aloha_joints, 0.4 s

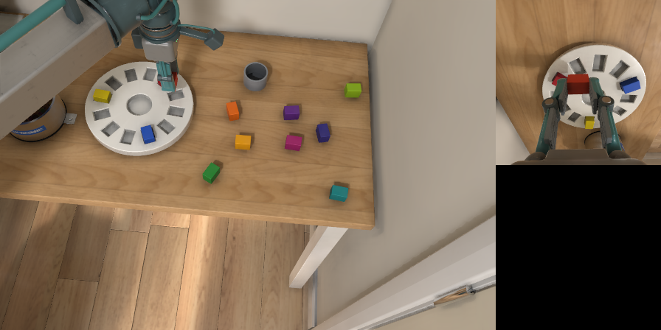R joints 36 91 137 216 0 -91 55, 704 -483 83, 0 -1 -100, -100 2 0, 29. Torso joints 605. Base. Camera 185 -641 801, 43 -1 -90, 7 -100 4
[0.634, 1.590, 0.137, 0.216, -0.009, -1.589, 0.958, 0.30, 0.605, 0.000, 0.000, 0.000]

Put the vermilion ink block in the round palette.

[0.553, 1.569, 0.143, 0.220, -0.006, -1.568, 1.146, 0.21, 0.605, 0.000, 0.000, 0.000]
